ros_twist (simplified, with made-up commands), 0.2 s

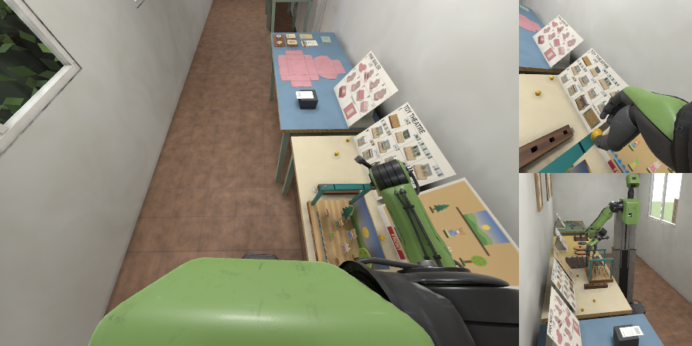R 432 -424 1071, 8 -13 -99, 54 -83 16, 32, tips 15 23 125, 24 70 126, 6 70 125, -10 40 66. Base. Camera 117 2 1629, 51 2 -86, 3 -100 0

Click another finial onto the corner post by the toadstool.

twist: {linear: {x: -0.040, y: -0.026, z: -0.006}, angular: {x: -0.21, y: 0.08, z: 0.35}}
gripper: {position: 0.034}
thumb: {thumb_x: 0.000, thumb_y: 0.000, thumb_z: 0.000}
index: {index_x: 0.000, index_y: 0.005, index_z: 0.000}
middle: {middle_x: 0.000, middle_y: 0.010, middle_z: 0.005}
ring: {ring_x: 0.000, ring_y: 0.000, ring_z: 0.000}
cmd_vel: {linear: {x: 0.000, y: 0.000}, angular: {z: 0.00}}
